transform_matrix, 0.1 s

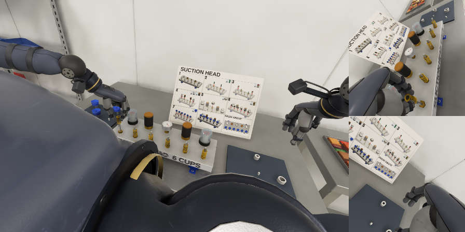R 490 -443 206, 0 0 -100, 100 -2 0, 52, tips 15 13 124, 24 80 126, 6 80 126, -10 40 66, -21 39 60. L 444 144 129, 1 -2 -100, -63 78 -3, 8, tips 15 -35 124, 24 -57 126, 6 -59 125, -10 -42 56, -22 -42 51. Base. Camera 20 -189 489, 81 21 -55, 30 -95 8
right matrix: 0.023 1.000 0.001 0.490 1.000 -0.023 0.001 -0.443 0.001 0.000 -1.000 0.206; gripper: 0.052; thumb: 0.015 0.013 0.124; index: 0.024 0.080 0.126; middle: 0.006 0.080 0.126; ring: -0.010 0.040 0.066; little: -0.021 0.039 0.060
left matrix: -0.778 -0.629 0.011 0.444 -0.629 0.777 -0.023 0.144 0.006 -0.025 -1.000 0.129; gripper: 0.008; thumb: 0.015 -0.035 0.124; index: 0.024 -0.057 0.126; middle: 0.006 -0.059 0.125; ring: -0.010 -0.042 0.056; little: -0.022 -0.042 0.051
base: 0.000 0.000 0.000

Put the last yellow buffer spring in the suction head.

right matrix: 0.023 1.000 0.001 0.490 1.000 -0.023 0.001 -0.442 0.001 0.001 -1.000 0.207; index: 0.024 0.079 0.126; middle: 0.006 0.079 0.126; little: -0.022 0.039 0.059
left matrix: -0.777 -0.629 0.012 0.444 -0.629 0.777 -0.023 0.145 0.005 -0.026 -1.000 0.127; gripper: 0.000; thumb: 0.016 -0.045 0.121; index: 0.023 -0.051 0.124; middle: 0.006 -0.055 0.123; ring: -0.011 -0.042 0.056; little: -0.021 -0.042 0.051
